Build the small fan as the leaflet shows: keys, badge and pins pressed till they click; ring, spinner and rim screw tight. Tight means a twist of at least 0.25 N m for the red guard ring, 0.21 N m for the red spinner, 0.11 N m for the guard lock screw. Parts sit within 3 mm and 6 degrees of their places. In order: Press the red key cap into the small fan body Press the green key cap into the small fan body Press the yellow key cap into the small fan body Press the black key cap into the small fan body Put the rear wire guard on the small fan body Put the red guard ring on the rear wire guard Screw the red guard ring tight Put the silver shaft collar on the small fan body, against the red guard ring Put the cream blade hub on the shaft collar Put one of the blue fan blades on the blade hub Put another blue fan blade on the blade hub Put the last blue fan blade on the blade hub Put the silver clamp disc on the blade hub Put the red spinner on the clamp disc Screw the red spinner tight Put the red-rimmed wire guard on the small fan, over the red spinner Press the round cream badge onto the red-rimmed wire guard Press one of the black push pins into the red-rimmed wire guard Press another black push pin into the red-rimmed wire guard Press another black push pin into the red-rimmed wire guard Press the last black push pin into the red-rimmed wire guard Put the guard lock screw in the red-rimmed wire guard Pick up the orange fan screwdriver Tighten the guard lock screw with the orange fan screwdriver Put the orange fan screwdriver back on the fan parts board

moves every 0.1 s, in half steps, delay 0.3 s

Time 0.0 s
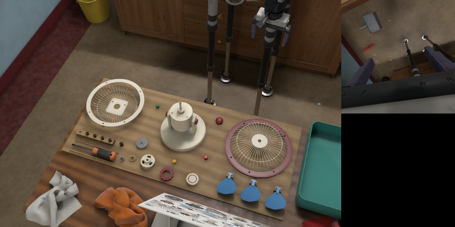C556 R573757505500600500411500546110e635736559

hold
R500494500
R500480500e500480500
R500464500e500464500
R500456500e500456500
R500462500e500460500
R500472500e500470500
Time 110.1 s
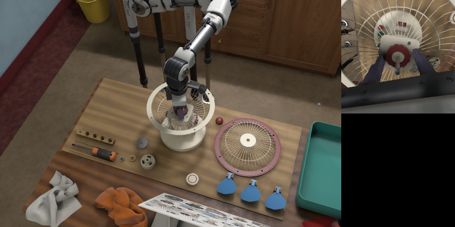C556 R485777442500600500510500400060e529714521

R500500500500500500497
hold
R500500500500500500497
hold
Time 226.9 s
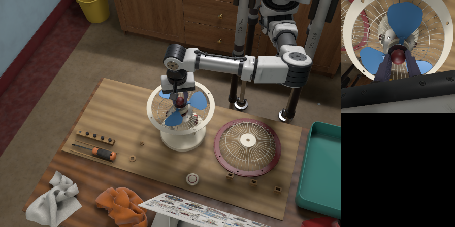C556 R485763442501600500400501491030e574711429

R500500500500502500497
R500500500500522500500
R497500501500548500500
R497500501500578500500
R498500499500604500500e496526492
R498500499500616500500
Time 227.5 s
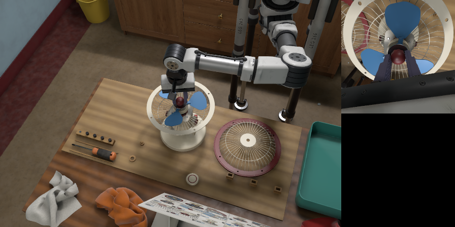C556 R485763442501600500400501508030e574713429

R500500500500618500500e496526494
R500500500500620500500
R500500500500620500500e496528494
R500500500500618500500e500498500
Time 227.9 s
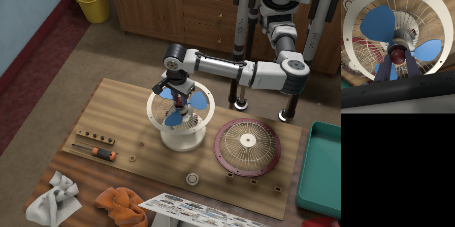C556 R485763442500600500437501577030e573719427

R500500500500618500500e501488503
R500500500500618500500
R498500499500620500500e501508498
R498500499500620500500e504490501
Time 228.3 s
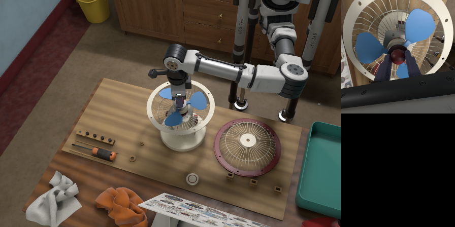C556 R485763442500600500519500598030e573721427

R498500499500618500500e502496501
R498500499500618500500e496508499
R499500497500618500500e502496501
R498500499499618502500e502496501
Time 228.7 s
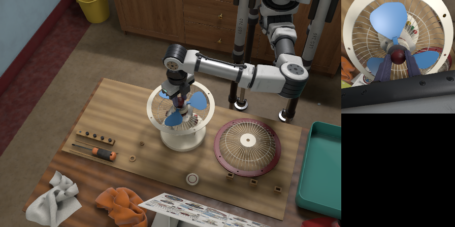C556 R485763442500600500588500548030e573721427

R498500499499618502500e498506499
R498500499500620500500e499492502
R498500499500620500500e497494501
R498500499500618500500
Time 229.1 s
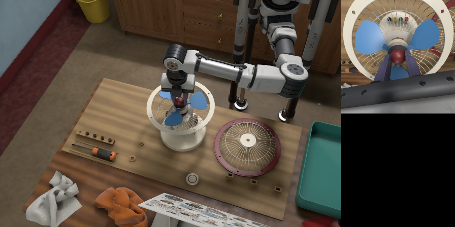C556 R485763443500600500593500464030e573722427

R498498499499616502500e495522496
R498498499501602503500
R498500499500580500500e496510499
R498500499500546500500
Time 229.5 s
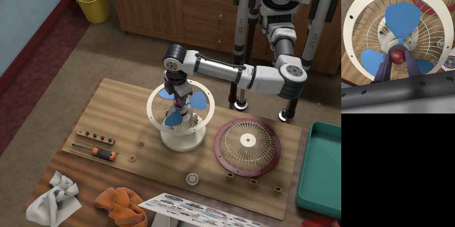C556 R485763442500600500533500406030e572724426

R498500499500518500500
hold
hold
R498500499500498500512
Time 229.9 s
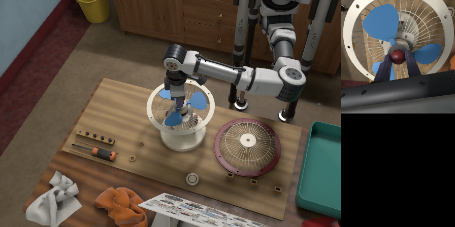C556 R485763442501600501495501400030e572725426

hold
hold
hold
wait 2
R500498500499490502500
